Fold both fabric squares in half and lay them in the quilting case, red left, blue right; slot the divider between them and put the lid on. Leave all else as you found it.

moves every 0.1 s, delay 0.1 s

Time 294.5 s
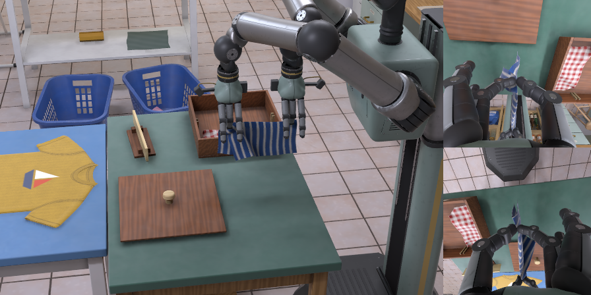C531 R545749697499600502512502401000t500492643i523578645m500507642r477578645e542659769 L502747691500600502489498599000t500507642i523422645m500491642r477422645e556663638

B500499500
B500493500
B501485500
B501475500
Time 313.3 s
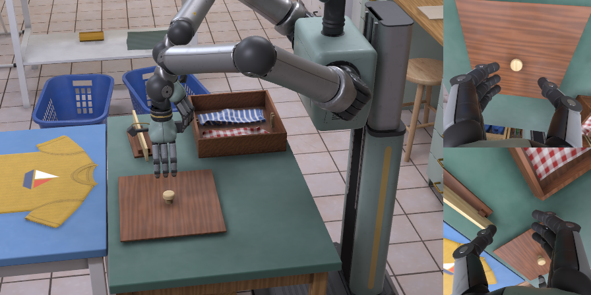C531 R458768731508600499594492466059t500455646i523532647m500531647r477533647e497666788 L457766666501600492487508599064t500545645i523463647m500463647r477463647e519672636

R463500533499478500500t500510500i500496500m500496500r500495500e487519503 Lt500488498i500508499m500508499r500508499
R464499532500478499500t500511500e488520497 Lt500498500i500501500m500500499r500500499
R465500531500478499500t500503499i500497499r500497499e490518491 Lt500495500i500501500m500500499r500500499
R469500527500480500500t500513496i500492498m500493498r500493498e492514487 Lt500501501i500496501m500496501r500496501
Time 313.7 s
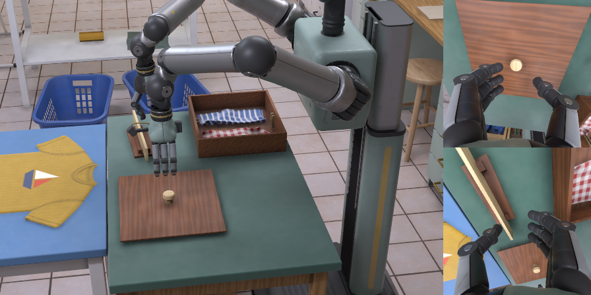C531 R440768745510600500600490499043t500466646i523527647m500526647r477526647e492674791 L457766666501600492487508599050t500536644i523468646m500469646r477468646e519672637

R476499521500484500500t500503500i500499500m500500499r500500499e494513487 Li500497500
R484499515500489500500t500503500i500500501m500499500r500501500 Lt500501500
R493499508t500500501i500503501m500503501r500503501
R499499502500498501500i500502500
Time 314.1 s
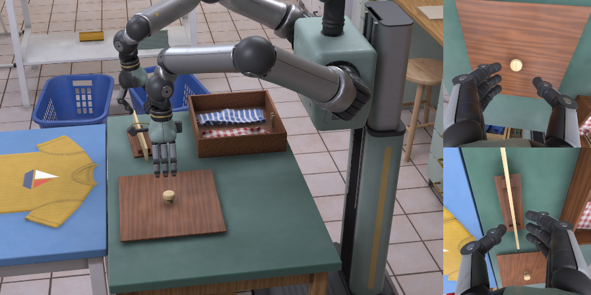C531 R429768755511599502597489523034t500472645i523523646m500524646r477523646e490678787 L457766666501600492487508599055t500537645i523465647m500465647r477464647e519672636

hold
Rr500501500
R502501501 L501501500
R502510501 L503511500
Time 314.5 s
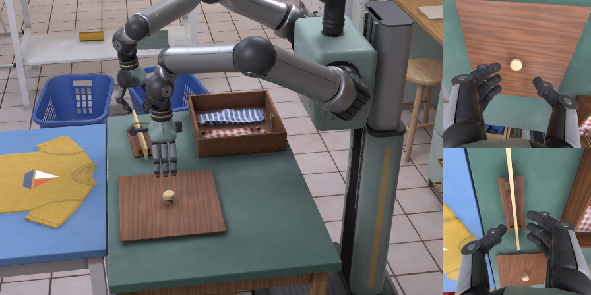C531 R428768755510599502596490525035t500472645i523525647m500525647r477525647e490678787 L457766666501600492487508599055t500537645i523464646m500464647r477464647e519672636

R503520501 L504523499
R503526501e490521503 L504532498500499500500
R503528500500499500500e490523503 L505535498
R502527501 L504532499
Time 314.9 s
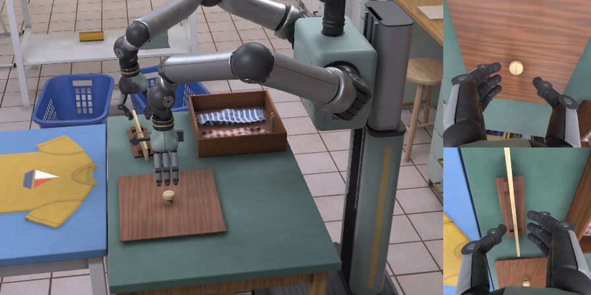C531 R429775756510599503596490525035t500472645i523525647m500525647r477526647e488683789 L458775665501600492486508599055t500537645i523464646m500464647r477464647e517676635

R502524501 L503527500500500500500e490524495
R502520501 L502523500
R502517500 L501519500
R501509500 L501511500
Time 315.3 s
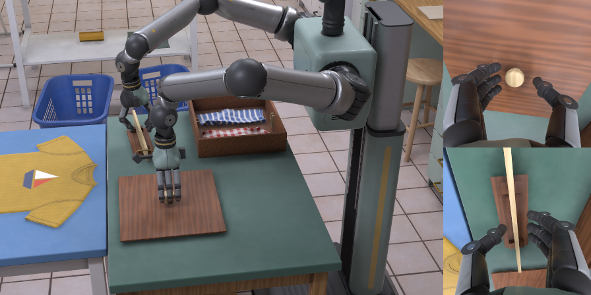C531 R429787756510599503596489526035t500472645i523525647m500525647r477526647e485689790 L459788665502600492486508599055t500537645i523464646m500464647r477464647e513685632

R501502501
hold
hold
Rt500502500i500498500m500498500r500498500 Lt500498500i500502500m500502499r500502499
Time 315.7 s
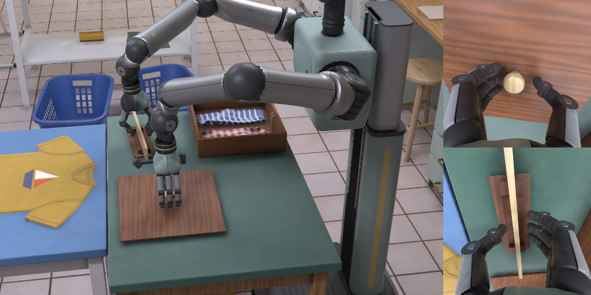C531 R429789756510599503596490526035t500472645i523525647m500525647r477526647e485691790 L459791665501600492486508599055t500537645i523464646m500464647r477464647e513687632

Rt500505500i500495500m500495500r500495500 Lt500495500i500505500m500506499r500505499
Rr500495500 Lm500505500r500505500
Rt500505500i500495500m500495500r500495500 Lt500495500i500505500m500505500r500505500
Rt500505500i500495500m500495500r500495500 Lt500495500i500505500m500505500r500504500
Rt500505500i500495500m500495500r500495500 Lt500495500i500505500m500505500r500505500
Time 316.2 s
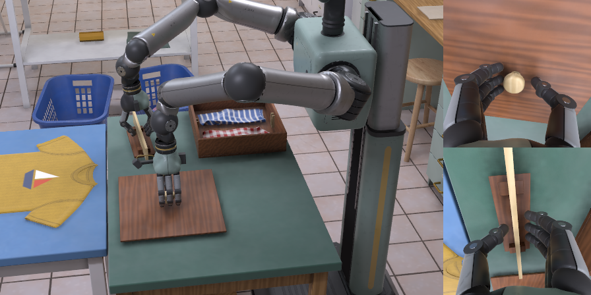C531 R429789756510599503596490526026t500477645i523521647m500520647r477521647e485691790 L459791665501600492486508599046t500533645i523469646m500470647r477469646e513687632

Rt500505500i500495500m500495500r500495500 Lt500495500i500505500m500505500r500505500
Rt500505500i500495500m500495500r500495500 Lt500495500i500505500m500505500r500505500
Rt500505500i500495500m500495500r500495500 Lt500495500i500505500m500501500r500505500
Rt500505500i500495500m500495500r500495500 Lt500495500i500505500m500499500r500504500
